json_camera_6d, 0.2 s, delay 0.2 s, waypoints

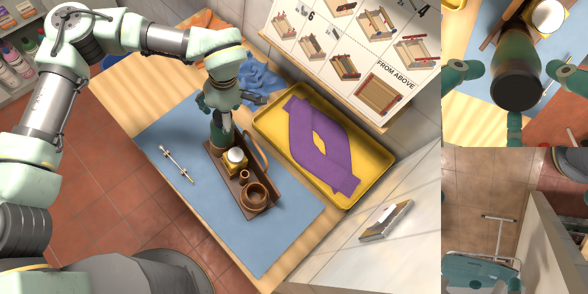R 211 613 394, 0 40 92, -36 -85 38, 142, tips 0 -82 147, 71 41 147, -71 41 147. L 6 -83 754, 1 40 92, 17 90 -40, 69, tips 0 44 146, 36 -21 146, -36 -21 146. Base. Camera 891, 0 -40 -92
{"right": {"position": [0.211, 0.613, 0.394], "rotation": [-0.932, 0.331, -0.145, -0.361, -0.854, 0.375], "gripper": 0.142, "thumb": [0.000, -0.082, 0.147], "index": [0.071, 0.041, 0.147], "middle": [-0.071, 0.041, 0.147]}, "left": {"position": [0.006, -0.083, 0.754], "rotation": [0.986, -0.155, 0.062, 0.167, 0.903, -0.397], "gripper": 0.069, "thumb": [0.000, 0.044, 0.146], "index": [0.036, -0.021, 0.146], "middle": [-0.036, -0.021, 0.146]}, "base": [0.000, 0.000, 0.000]}

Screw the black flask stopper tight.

{"right": {"position": [0.212, 0.614, 0.394], "rotation": [-0.932, 0.331, -0.145, -0.361, -0.854, 0.375], "gripper": 0.142, "thumb": [0.000, -0.082, 0.147], "index": [0.071, 0.041, 0.147], "middle": [-0.071, 0.041, 0.147]}, "left": {"position": [0.005, -0.083, 0.754], "rotation": [0.525, -0.781, 0.340, 0.851, 0.481, -0.209], "gripper": 0.065, "thumb": [0.000, 0.040, 0.146], "index": [0.034, -0.019, 0.146], "middle": [-0.034, -0.019, 0.146]}, "base": [0.000, 0.000, 0.000]}
